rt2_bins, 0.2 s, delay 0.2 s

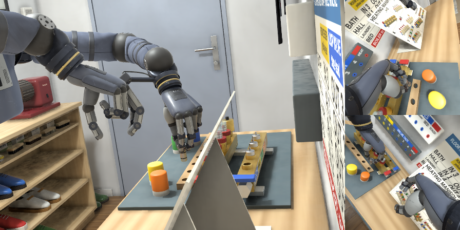R 459 -217 214, 1 0 -100, 98 20 1, 46, tips 15 16 124, 24 77 125, 6 77 125, -10 40 66, -21 39 59. L 554 -14 111, 0 0 -100, -53 85 0, 14, tips 15 -30 124, 24 -59 126, 6 -59 125, -9 -41 57, -21 -40 52. Base. Camera 688 -990 399, -15 97 -21, 98 12 -14

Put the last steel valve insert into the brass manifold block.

0 128 128 128 128 128 128 135 128 128 128 128 128 128 128 128 128 128 128 128 128 128 128 159 119 140 128 128 142 254 128 128 128 128 128 128 128 128 128 128 127 128 128 128 128 128 128 128
